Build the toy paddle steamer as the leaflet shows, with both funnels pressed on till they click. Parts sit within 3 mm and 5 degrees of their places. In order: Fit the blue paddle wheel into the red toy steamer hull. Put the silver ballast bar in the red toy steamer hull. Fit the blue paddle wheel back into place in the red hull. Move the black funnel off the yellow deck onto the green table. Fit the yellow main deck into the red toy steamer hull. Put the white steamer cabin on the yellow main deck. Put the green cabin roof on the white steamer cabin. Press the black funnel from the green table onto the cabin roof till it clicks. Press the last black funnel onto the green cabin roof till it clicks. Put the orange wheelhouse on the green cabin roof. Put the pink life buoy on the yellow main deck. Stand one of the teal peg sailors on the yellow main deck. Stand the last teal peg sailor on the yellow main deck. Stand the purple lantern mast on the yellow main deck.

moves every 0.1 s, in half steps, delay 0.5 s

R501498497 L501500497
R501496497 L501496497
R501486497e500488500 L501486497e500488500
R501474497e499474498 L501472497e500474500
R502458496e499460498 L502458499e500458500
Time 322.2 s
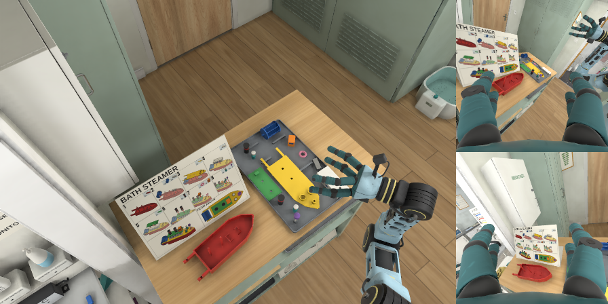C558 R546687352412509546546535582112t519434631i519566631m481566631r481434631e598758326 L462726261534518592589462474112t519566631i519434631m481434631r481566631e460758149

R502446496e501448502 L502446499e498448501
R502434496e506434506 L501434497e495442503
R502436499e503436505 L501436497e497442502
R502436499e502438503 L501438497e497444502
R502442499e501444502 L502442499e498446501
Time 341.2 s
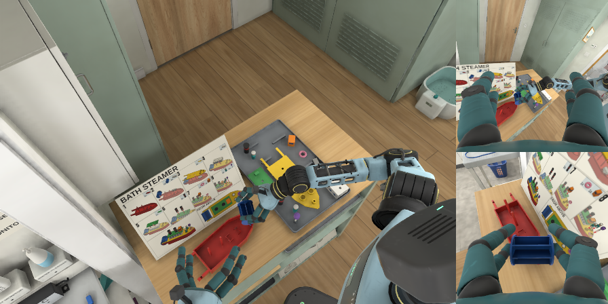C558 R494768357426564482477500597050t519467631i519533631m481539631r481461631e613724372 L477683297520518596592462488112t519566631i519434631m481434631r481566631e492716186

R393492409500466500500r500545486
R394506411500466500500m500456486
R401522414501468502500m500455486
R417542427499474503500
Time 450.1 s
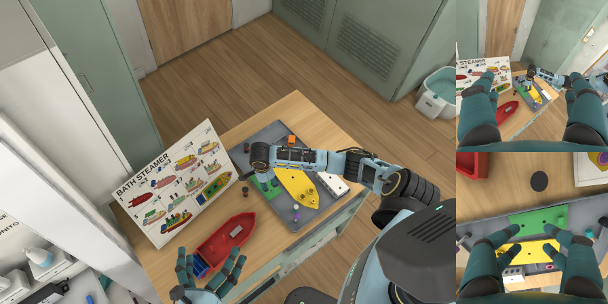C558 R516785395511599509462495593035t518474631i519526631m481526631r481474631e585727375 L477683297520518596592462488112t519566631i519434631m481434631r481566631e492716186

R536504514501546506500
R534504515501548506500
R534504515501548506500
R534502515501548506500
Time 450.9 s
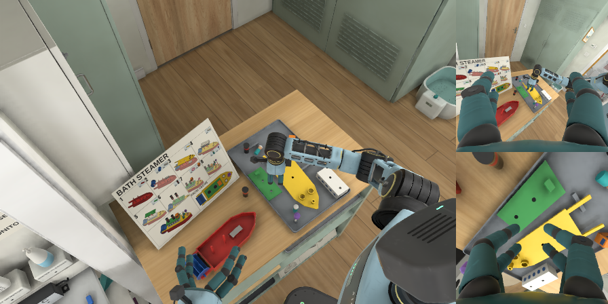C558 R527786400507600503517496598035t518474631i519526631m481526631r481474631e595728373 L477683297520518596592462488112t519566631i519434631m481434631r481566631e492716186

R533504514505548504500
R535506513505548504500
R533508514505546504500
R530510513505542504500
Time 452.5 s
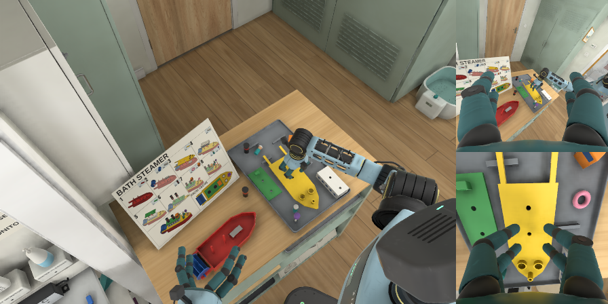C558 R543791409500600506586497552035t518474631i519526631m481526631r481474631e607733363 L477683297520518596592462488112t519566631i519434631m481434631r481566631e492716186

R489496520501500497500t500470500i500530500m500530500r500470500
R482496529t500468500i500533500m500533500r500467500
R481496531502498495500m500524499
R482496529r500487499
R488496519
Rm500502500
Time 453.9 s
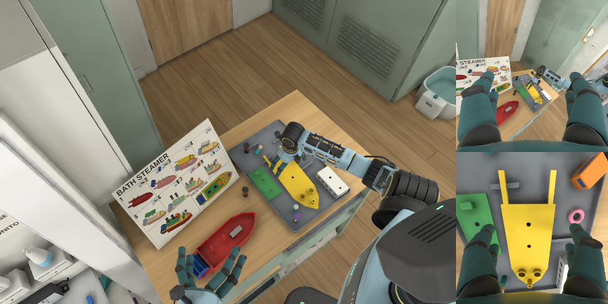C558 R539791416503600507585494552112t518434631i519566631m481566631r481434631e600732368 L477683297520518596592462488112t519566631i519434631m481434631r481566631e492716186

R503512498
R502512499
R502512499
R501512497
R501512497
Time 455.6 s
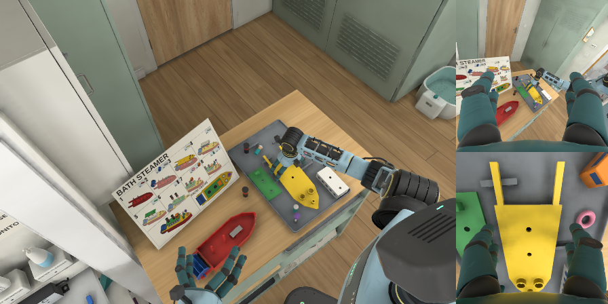C558 R539798416503600507585494552112t518434631i519566631m481566631r481434631e599732367 L477683297520518596592462488112t519566631i519434631m481434631r481566631e492716186

R501504497
R502506499
R502506499
R502506499
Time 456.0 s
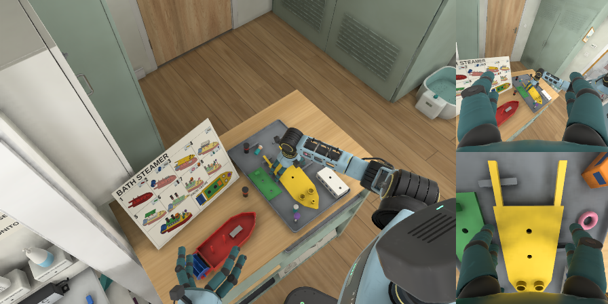C558 R539799416503600507585494552112t518434631i519566631m481566631r481434631e598732367 L477683297520518596592462488112t519566631i519434631m481434631r481566631e492716186

R502506499
R502506499
hold
hold
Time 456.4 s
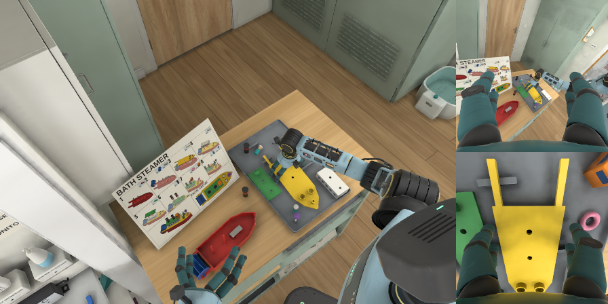C558 R539800416503600507585494553112t518434631i519566631m481566631r481434631e598733367 L477683297520518596592462488112t519566631i519434631m481434631r481566631e492716186

hold
Rt500506500i500494500m500494500r500507501
Rt500512500i500488500m500488500r500513500
Rt500511500i500489500m500489500
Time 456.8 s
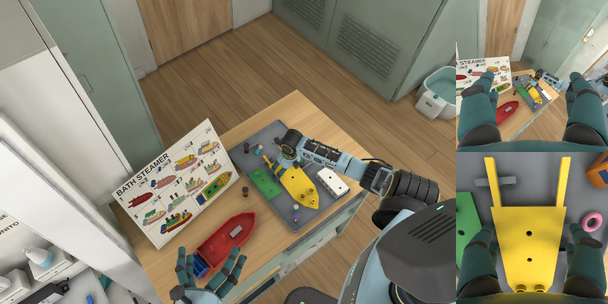C558 R539801416502600507585494553112t518434631i519566631m481566631r481434631e598733366 L477683297520518596592462488112t519566631i519434631m481434631r481566631e492716186

Rt500506501i500490502m500490502r500513503
Rt500520502i500468502m500469502r500534503
Rt500535500i500447495m500449495r500554497
Rt500540499i500444491m500445491r500559493
Rt500540498
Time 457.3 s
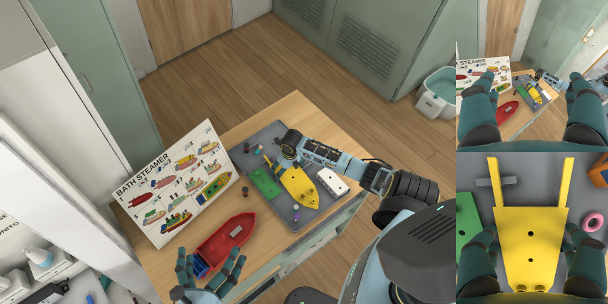C558 R539801416502600507585495553099t518442631i519558632m481558632r481438630e598733366 L477683297520518596592462488112t519566631i519434631m481434631r481566631e492716186

Ri500444490r500558492
R504496500
R504480500t500538498
R499456494503498498500
R489430485502492499500
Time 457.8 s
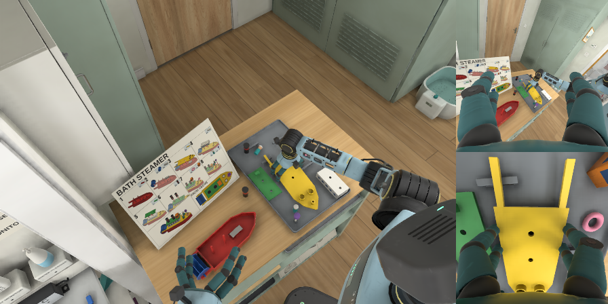C558 R538801415502600506585495552093t518445631i519554632m481553633r481443631e598733367 L477683297520518596592462488112t519566631i519434631m481434631r481566631e492716186

R475416468500482500500
R460416449499468498500
R445428432497458499500
R437446425497454499500e479496512
R435462422497452499500
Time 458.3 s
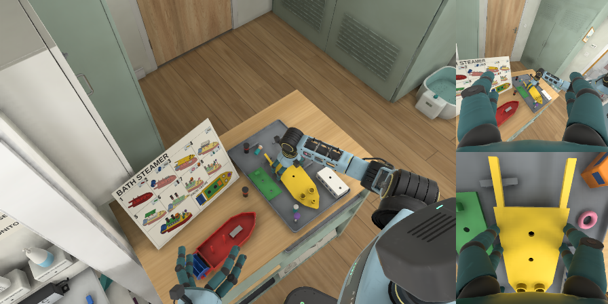C558 R539797415502600507585494553093t518445631i519554632m481553633r481444632e599733367 L477683298520518596592462488112t519566631i519434631m481434631r481566631e492716186

R435476422497452499500
R434482420496450500500
R434488420496452500500
R434490420496452500500
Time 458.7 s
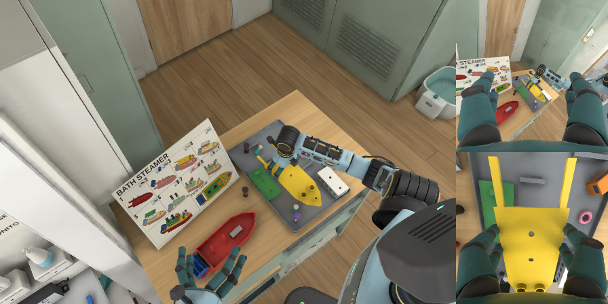C558 R531784407501600508574494567093t518445631i519554632m481553633r481444632e600732368 L477683297520518596592462488112t519566631i519434631m481434631r481566631e492716186

R435492422497452499500
R433492423497452499500
R435492422497452499500
R435492422497452499500
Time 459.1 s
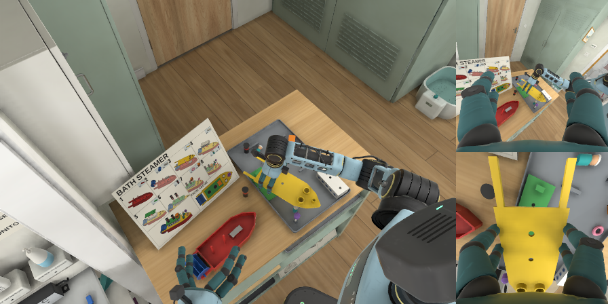C558 R520780394500600507552494585093t518445631i519554632m481553633r481444632e595732369 L477683297520518596592462488112t519566631i519434631m481434631r481566631e492716186

R435492422497452499500
R436492424497452499500
R436492424497452499500
R436492424497452499500
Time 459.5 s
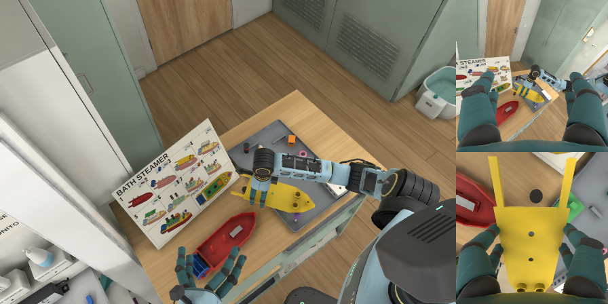C558 R509779381499600505526495596093t518445631i519554632m481553633r481444632e586733368 L477683297520518596592462488112t519566631i519434631m481434631r481566631e492716186

R435490422497452499500
R435490422497452499500
R435492422497452499500
R435494422497452499500
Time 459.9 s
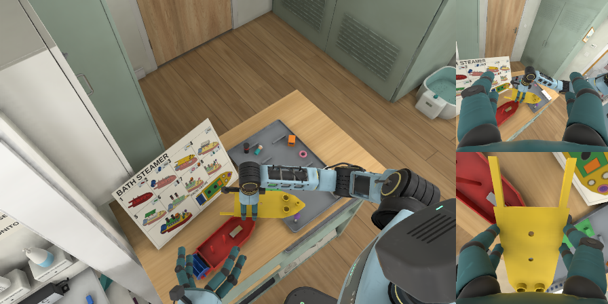C558 R497778368499600504498496600093t518445631i519554632m481553633r481444632e576733365 L477683297520518596592462488112t519566631i519434631m481434631r481566631e492716186

R436494424497452499500
R439496429499454498500t500539498r500556492
R447498436500460500500e438470468
R456500447500466500500e449472471
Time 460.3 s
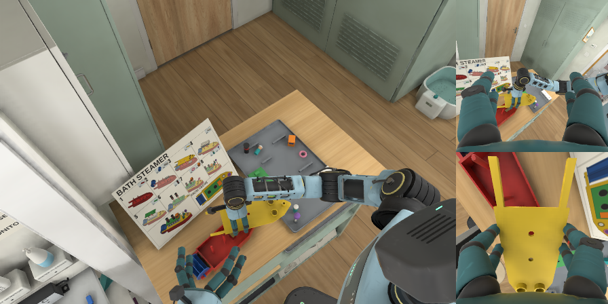C558 R485777353499600502466498594093t518445631i519554632m481553633r481444632e561731360 L477683297520518596592462488112t519566631i519434631m481434631r481566631e492716186

R466504457498474501500e461478476
R477506472498482501500
R488506484
R496504493500496500500
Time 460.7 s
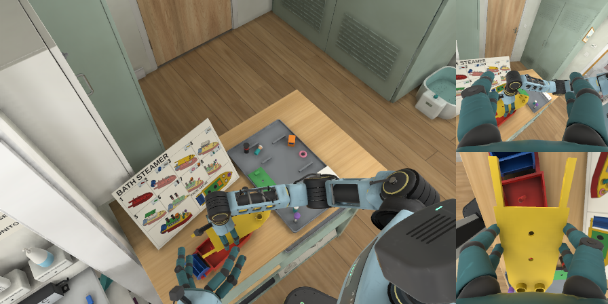C558 R475777342500600501445499583093t518445631i519554632m481553633r481444632e552728355 L477683297520518596592462488112t519566631i519434631m481434631r481566631e492716186

R501502497500498500500
hold
R503498501
hold
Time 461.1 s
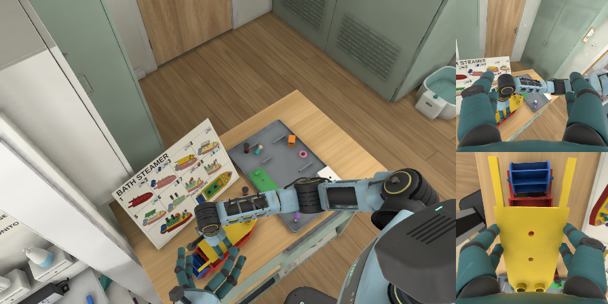C558 R469778335500600501433500574093t518445631i519554632m481553633r481444632e545724351 L476683297520518596592462488112t519566631i519434631m481434631r481566631e492716186

hold
hold
hold
R504498502
hold
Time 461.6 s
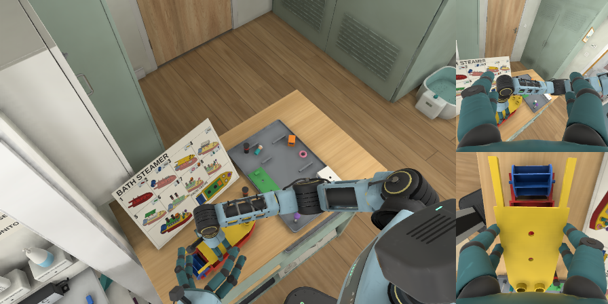C558 R468778334500600500432500573093t518445631i519554632m481553633r481444632e544724350 L477683297520518596592462488112t519566631i519434631m481434631r481566631e492716186

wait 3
R503502501502498499500
R501506502502496496500
R500510500
R500510500
R502512499
R503512501
R503514501
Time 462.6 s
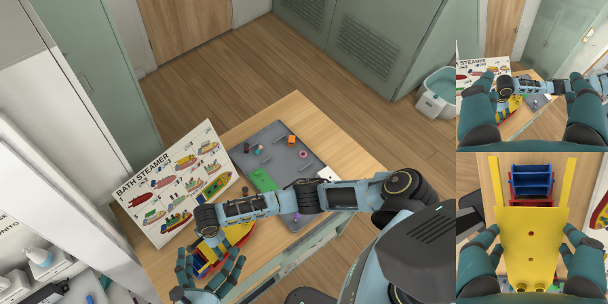C558 R469779335500600501431500573093t518445631i519554632m481553633r481444632e544724350 L477683297520518596592462488112t519566631i519434631m481434631r481566631e492716186

R503512501
R503512501t500540498r500555493
R504512502
R504512502
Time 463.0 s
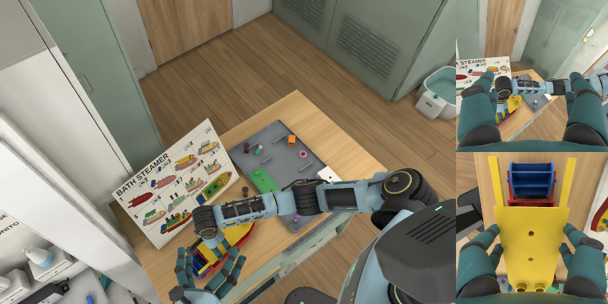C558 R468781334502600501430500572093t518445631i519554632m481553633r481444632e543723349 L476683297520518596592462488112t519566631i519434631m481434631r481566631e492716186

R503512501
R503512501
R503512501
R503512501
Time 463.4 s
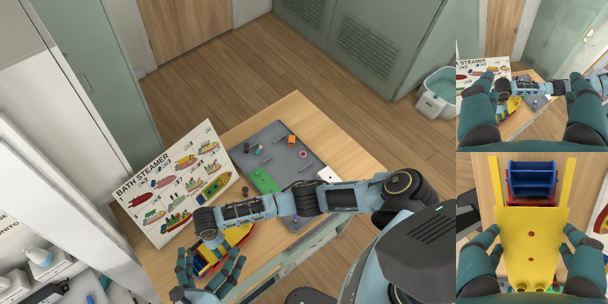C558 R468783334502600501430500572093t519445631i519554632m481553633r481444632e543724348 L477683297520518596592462488112t519566631i519434631m481434631r481566631e492716186

R503512501
R503512501
R503512501
R503512501
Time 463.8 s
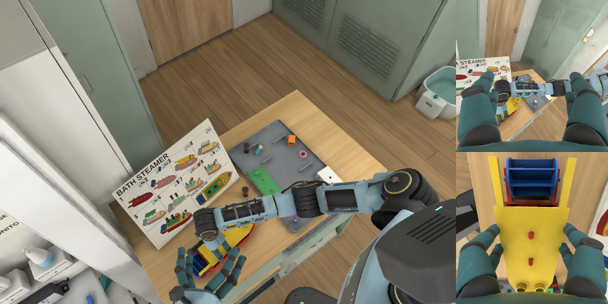C558 R468786335502600501430500572093t519445631i519554632m481553633r481444632e543724347 L477683297520518596592462488112t519566631i519434631m481434631r481566631e492716186

R503512501
R503514501
R505514502
R505512502
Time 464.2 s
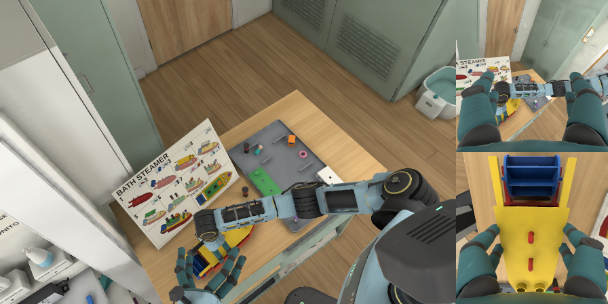C558 R468788335502600501430500572093t519445631i519554632m481553633r481444632e543724347 L477683297520518596592462488112t519566631i519434631m481434631r481566631e492716186

R503512501
R503512501
R503512501
R503512501
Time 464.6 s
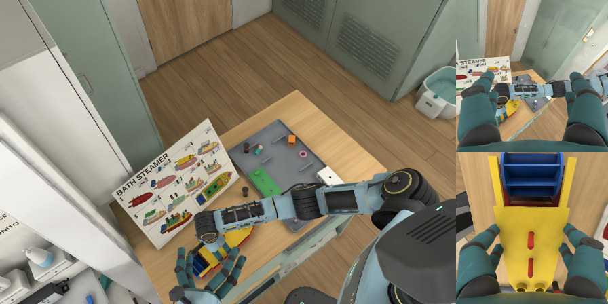C558 R468791334502600501430500572093t519445631i519554632m481553633r481444632e542724346 L477683297520518596592462488112t519566631i519434631m481434631r481566631e492716186

R503512501
R503512501
R503510501
R503510501
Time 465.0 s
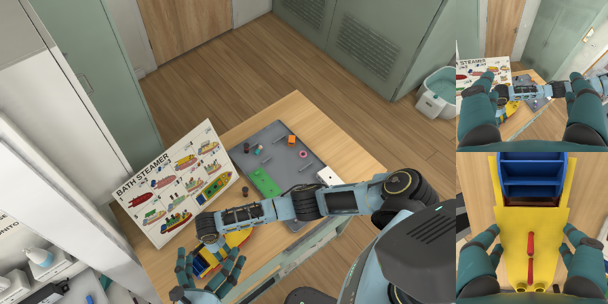C558 R468793335502600501430500572093t519445631i519554632m481553633r481444632e542724345 L477683297520518596592462488112t519566631i519434631m481434631r481566631e492716186

R504508502
R503498501
hold
hold
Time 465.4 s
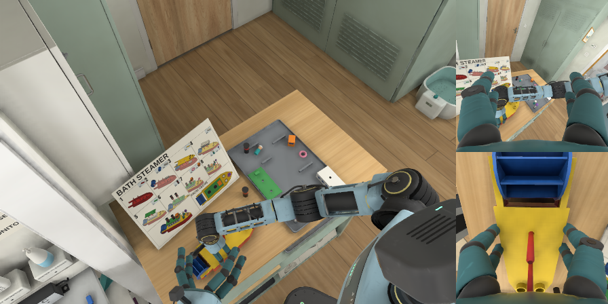C558 R468795334502600501430500572092t519445631i519554632m481553633r481444632e542724344 L477683297520518596592462488112t519566631i519434631m481434631r481566631e492716186

hold
hold
Rt500541498m500446491r500554493
R504500502t500523502i500467500m500469500r500531501
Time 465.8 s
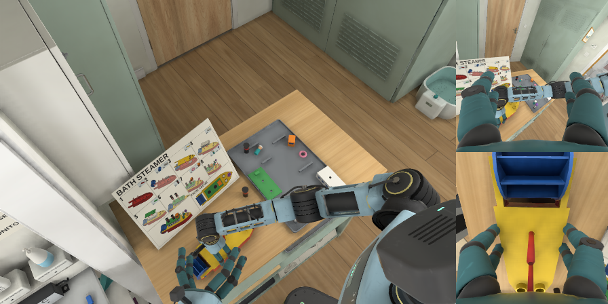C558 R468795334502600501430500572093t519445631i519554632m481553633r481444632e541724344 L477683297520518596592462488112t519566631i519434631m481434631r481566631e492716186

Rt500502501i500497501m500497501r500503501
Rt500498500i500502500m500502500r500498500
Rt500496500i500504500m500503500r500496500
Rt500492500i500507500m500508500r500493500
Rt500492500i500509499m500510499r500493500
Rt500496500i500505499m500507499r500496500
Ri500502499r500499500
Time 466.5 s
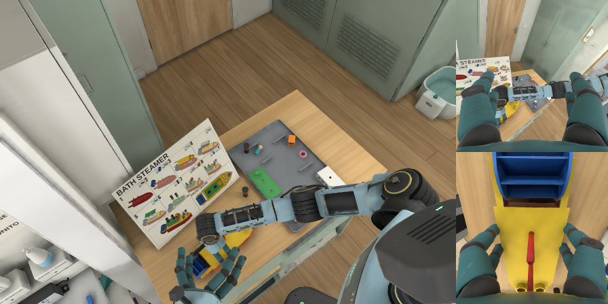C558 R468795335502600501430501572096t519443631i519556632m481555633r481442631e542724344 L476683297520518596592462488112t519566631i519434631m481434631r481566631e492716186

R503492501
R503478501i500501500
R503454501
R504428500
